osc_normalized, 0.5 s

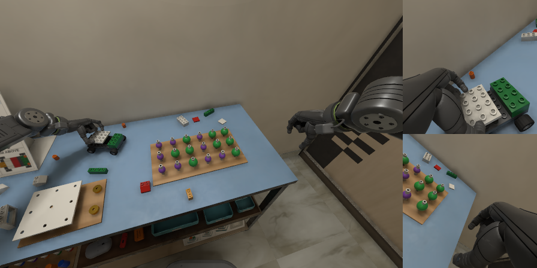R 432 -271 198, 0 -1 -100, 98 17 -1, 30, tips 13 10 105, 12 69 105, 5 36 63, -8 34 55, -18 33 50. L 567 420 62, -3 -40 -92, -99 10 -2, 36, tips 13 -6 95, 12 -72 96, 5 -37 53, -8 -36 47, -18 -35 43. Base. Head 0 46. Camera 133 0 522, 70 0 -72, 0 -100 0

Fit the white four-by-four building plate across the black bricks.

[-0.002, -0.003, 0.000, 0.000, 0.000, 0.000, 0.25, 0.000, 0.000, 0.000, 0.000, 0.000, 0.000, 0.000, 0.000, 0.000, 0.000, 0.000, 0.000, 0.000, 0.000, 0.000, -0.003, 0.001, -0.057, 0.000, 0.000, 0.000, 0.48, 0.000, 0.000, 0.000, 0.000, 0.000, 0.000, 0.000, 0.000, 0.000, 0.000, 0.000, 0.000, 0.000, 0.000, 0.000, 0.000, 0.000, 0.000, 0.000, 0.000]
